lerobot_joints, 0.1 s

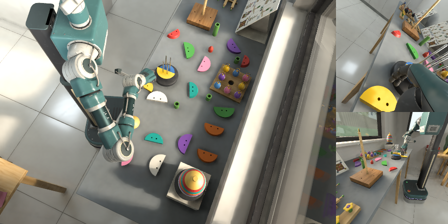R joints 39 50 -89 139 16 -54 36, 273 15 840, 4 7 -100, 49 87 8, 62, tips 15 9 124, 24 85 125, 7 85 125, -10 41 66, -21 39 60. Torso joints 729. Base. Camera 384 -652 2061, 1 38 -93, 100 6 4
{"j1.pos": 38.6, "j2.pos": 49.9, "j3.pos": -89.3, "j4.pos": 138.5, "j5.pos": 16.1, "j6.pos": -53.8, "j7.pos": 35.8, "grip.pos": 64, "thumb_x.pos": 15.0, "thumb_y.pos": 8.7, "thumb_z.pos": 124.4, "index_x.pos": 23.6, "index_y.pos": 85.3, "index_z.pos": 125.5, "middle_x.pos": 6.5, "middle_y.pos": 85.4, "middle_z.pos": 125.5, "ring_x.pos": -10.1, "ring_y.pos": 40.5, "ring_z.pos": 66.3, "little_x.pos": -21.1, "little_y.pos": 39.2, "little_z.pos": 60.0, "t1.pos": 729.3, "forward.pos": 0.0, "left.pos": 0.0, "turn_left.pos": 0.0}

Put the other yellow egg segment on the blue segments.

{"j1.pos": 38.0, "j2.pos": 50.0, "j3.pos": -89.5, "j4.pos": 137.8, "j5.pos": 15.4, "j6.pos": -53.0, "j7.pos": 35.7, "grip.pos": 65, "thumb_x.pos": 15.1, "thumb_y.pos": 8.4, "thumb_z.pos": 124.4, "index_x.pos": 24.4, "index_y.pos": 85.2, "index_z.pos": 125.5, "middle_x.pos": 6.5, "middle_y.pos": 84.6, "middle_z.pos": 125.4, "ring_x.pos": -10.1, "ring_y.pos": 40.5, "ring_z.pos": 66.3, "little_x.pos": -20.7, "little_y.pos": 39.4, "little_z.pos": 59.7, "t1.pos": 729.3, "forward.pos": 0.0, "left.pos": 0.0, "turn_left.pos": 0.0}
